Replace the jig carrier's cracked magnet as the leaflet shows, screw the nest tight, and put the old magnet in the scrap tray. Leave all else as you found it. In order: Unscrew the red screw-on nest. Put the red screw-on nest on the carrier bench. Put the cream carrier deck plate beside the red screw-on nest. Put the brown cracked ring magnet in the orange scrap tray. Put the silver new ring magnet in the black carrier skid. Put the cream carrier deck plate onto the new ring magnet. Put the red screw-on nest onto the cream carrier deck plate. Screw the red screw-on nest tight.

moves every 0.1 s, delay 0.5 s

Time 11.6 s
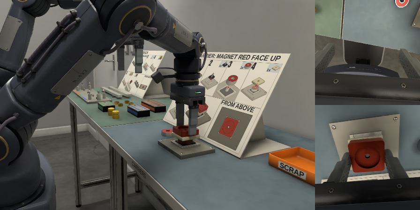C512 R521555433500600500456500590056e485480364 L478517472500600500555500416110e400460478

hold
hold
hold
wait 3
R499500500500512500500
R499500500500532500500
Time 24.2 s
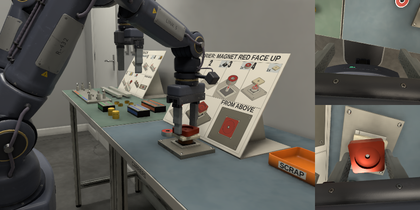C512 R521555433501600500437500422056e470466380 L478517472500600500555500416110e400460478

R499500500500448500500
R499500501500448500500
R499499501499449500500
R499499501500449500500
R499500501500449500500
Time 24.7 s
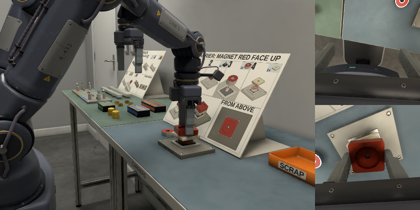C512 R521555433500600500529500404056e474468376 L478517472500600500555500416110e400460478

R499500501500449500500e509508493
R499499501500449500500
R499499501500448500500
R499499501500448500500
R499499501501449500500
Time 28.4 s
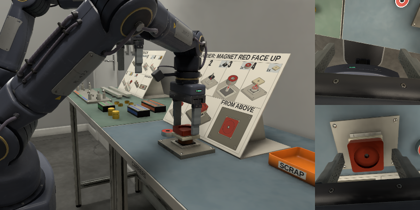C512 R521554433500600499455501589086e486480365 L478516472500600500555500416110e400460478

R500499500500551500500
R499499499500551500500
R498500500500551500500
R498500500500552500500
R499499500500552500500e496496505
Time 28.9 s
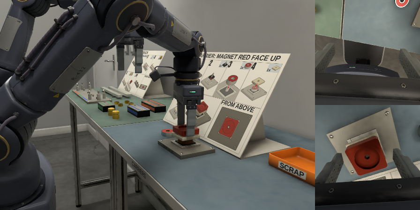C512 R521554433500600500492500600086e484478365 L478517472500600500555500416110e400460478

R499499500500552500500
R500499501500552500500
R499499501500551500500
R499499500500551500500
R499499499500550500500
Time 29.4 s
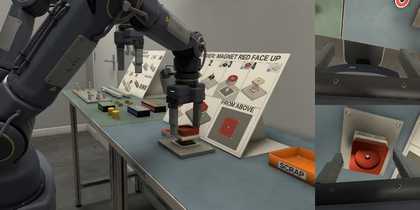C512 R521555433500600500578500563086e480474369 L478517472500600500555500416110e400460478

R499499499500552500500
R498500500500552500500
R498500501500552500500
R498499500500551500500e497497505
R499499500500552500500
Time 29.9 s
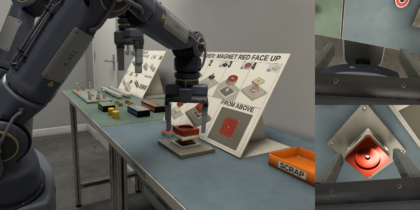C512 R521555433500600500595500470086e477471372 L478517472500600500555500416110e400460478

R499500500500551499500
R499500500500552499500
R499499500500552500500
R500499500500550500500
R500500500500551500500
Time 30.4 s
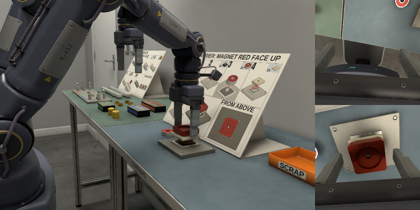C512 R520555433500600500528500404086e474468376 L478516472500600500555500416110e400460478

R499499500501550500500
R499499499501534500500
R499499499500513500500
hold
hold
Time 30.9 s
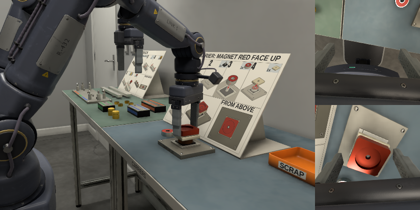C512 R521555433500600500436500423086e471466380 L478517472500600500555500416110e400459478

R499499500500499499460
R499499500500499499460
R498499500500500500460
hold
R499499500500500500460
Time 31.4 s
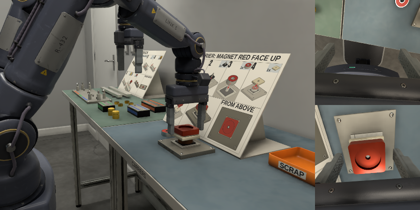C512 R521555433500600500410500456086e469465382 L478517472500600500555500416110e400459478

R499499500500500500460
R499499500500500500490
R499499500500500500490
R499499500500498500490
R499499500500482500500
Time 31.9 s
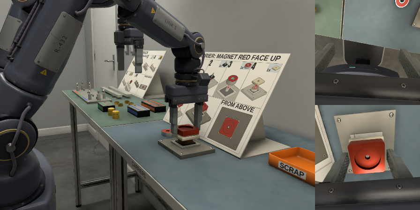C512 R521555433500600500411500455057e469465382 L478517472500600500555500416110e400459478

R499499500500462500500e507504493
R499499500500452500500
R499499500500448500500
R499499500500447500500
R499499500500449500500
R500499501500449500500
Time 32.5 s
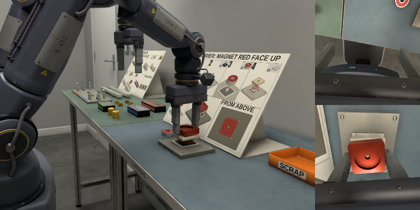C512 R521555433500600500421500439056e469465382 L478517472500600500555500416110e400459478

R500499501500449499500
R500499501500449499500
R500499501500448499500
R500498501500449500500e508507492
R500498501500449500500
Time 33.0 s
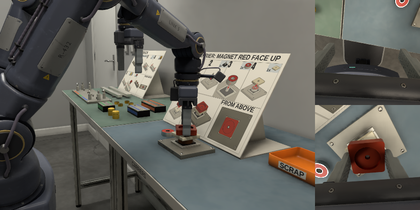C512 R521555433500600500507500400056e473467377 L478517472500600500555500416110e400459478

R499498501501449499500
R499499501501449499500
R499498501500448499500
R499498501500449500500
R499498501500448500500
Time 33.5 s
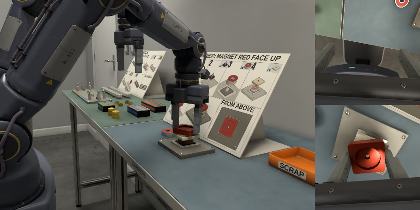C512 R521555433499600500587500450056e476470374 L478517472500600500555500416110e400460478

R499498501501449500500
R499498501501448500500e508509491
R499498501501448500500
R498498501501449500500
R498499501500448499500
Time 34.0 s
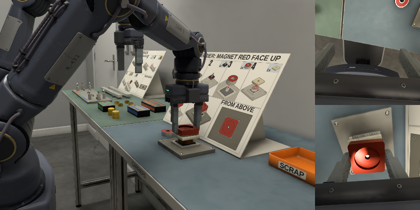C512 R521555433500600499590501544056e479473371 L478517472500600500555500416110e400460478

R499498501500449499500
R499498501500449500500
R499498500501467501500
R499498500501486500500
hold
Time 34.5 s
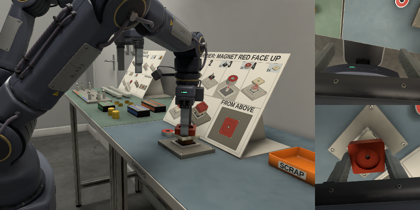C512 R521555433500600500514500599056e483477367 L478517472500600500555500416110e400460478

R499498501
hold
hold
R499499500
hold
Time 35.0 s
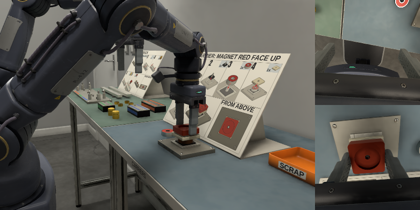C512 R521555433500600500455500589056e485480365 L478517472500600500555500416110e400460478

R499499500500500500500
hold
hold
hold
hold
hold
R499499500500500500530
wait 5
R498499500500502500500
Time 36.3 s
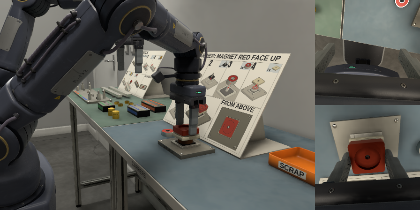C512 R521555433500600500455500589056e485480365 L478517472500600500555500416110e400460478

R498499500500520500500
R499498501500540499500
R499498501500550499500
R498499500500552500500
R498499500500552500500
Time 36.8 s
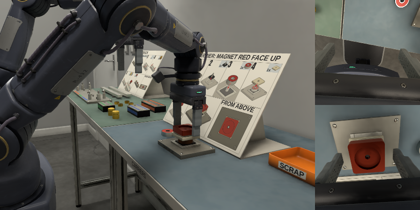C512 R521555433500600500455500589086e485480365 L478517472500600500555500416110e400460478

R499499500500551500500
R499498500500551500500
R499498501500551500500e496496505
R499499501500551500500
R500500500500551499500
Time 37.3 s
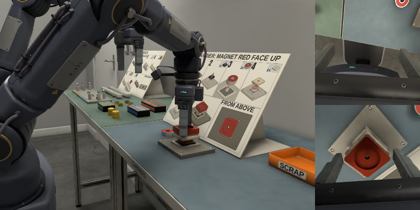C512 R521555433500600500533500595086e482476367 L478517472500600500555500416110e400460478

R499499500500552499500
R499498499500551500500
R498499499500551500500
R498499500500551500500
R499499500500551500500
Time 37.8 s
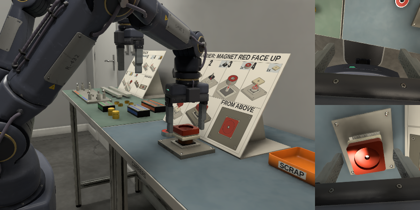C512 R521554433500600500597500525086e479473371 L478517472500600500555500416110e400460478

R499499500501552500500
R499499500501552500500
R498499499500551500500e497497505
R498499500500551500500
R499499500500551500500
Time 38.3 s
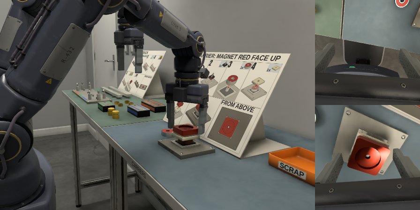C512 R521554433500600500576500434086e475469375 L478517472500600500555500416110e400460478

R499499501500551500500
R499498501500551500500
R498499500500552500500
R499499500500549500500
R499499500500532499500
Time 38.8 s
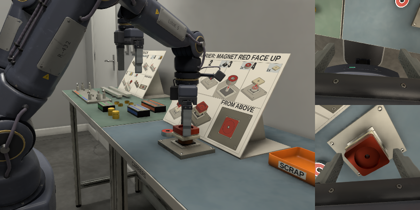C512 R520554433500600500487500401086e472467378 L478517472500600500555500416110e400459478

hold
R499499499500502500500
hold
R499500500500500500460
R499500500500499500460
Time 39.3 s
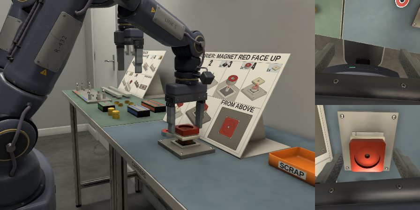C512 R521554433500600500413500451086e469465382 L478517472500600500555500416110e400460478

R499499500500499500460
R499499500500500500460
R499499500500500500460
R499499500500500500490
R499499500500498500490
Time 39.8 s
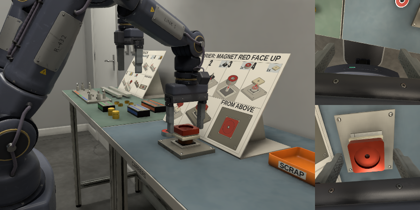C512 R521554433500600500410500455086e469465382 L478517472500600500555500416110e400460478

R499499500500480499490
R499500500500460499500e506504493
R499500500500451500500
R499500500500449500500
R499499500500448500500
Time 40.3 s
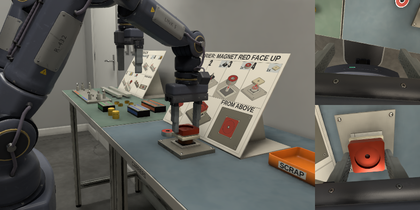C512 R521554433500600500411500455056e469465382 L478517472500600500555500416110e400460478

R499499500500448500500
R499499500500449500500
R499498500500449500500
R499498500500449500500
R499499501500449500500e508506492
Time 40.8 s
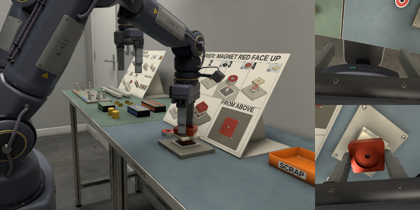C512 R521554433500600500470500405056e471466379 L478517472500600500555500416110e400460478

R499499500500449499500
R500499500500448499500
R499498501500449500500
R499498501500449500500
R499499500500449500500
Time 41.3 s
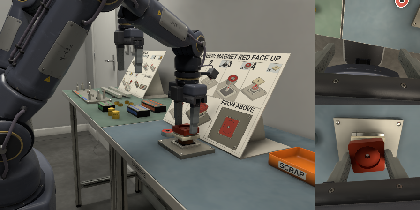C512 R521554433500600500562500422056e474468376 L478517472500600500555500416110e400460478

R499499500500449500500
R499499500500448500500
R500499500500449500500e508508493
R499499500500448500500
R499499501500450500500
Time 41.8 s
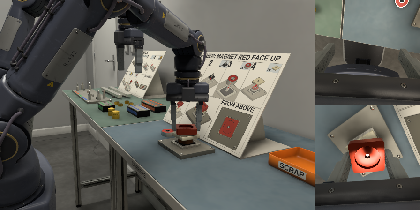C512 R521554432500600500600500508056e477471372 L478517472500600500555500416110e400460478

R499499500500449500500
R499499500500448500500
R498499500500449500500e508510492
R498499500500451500500
R499499500501469500500
